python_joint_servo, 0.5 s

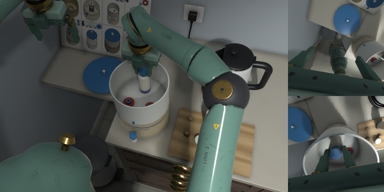R joints 120 13 -110 71 -95 103 -150, 540 -72 239, 0 0 -100, -17 -99 0, 32. L joints 123 23 -96 59 160 -135 88, 560 189 353, 0 0 -100, 0 -100 0, 110. Torso joints 359. Camera 60 -184 919, 49 12 -86, 14 -99 -6
right.servo_j([2.099, 0.230, -1.917, 1.243, -1.664, 1.794, -2.612])
right.gripper.move(0.032)
left.servo_j([2.144, 0.393, -1.683, 1.024, 2.788, -2.355, 1.534])
left.gripper.move(0.110)
torso.move(0.359)

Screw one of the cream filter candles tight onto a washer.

right.servo_j([2.096, 0.230, -1.914, 1.244, -1.669, 1.797, -2.416])
right.gripper.move(0.000)
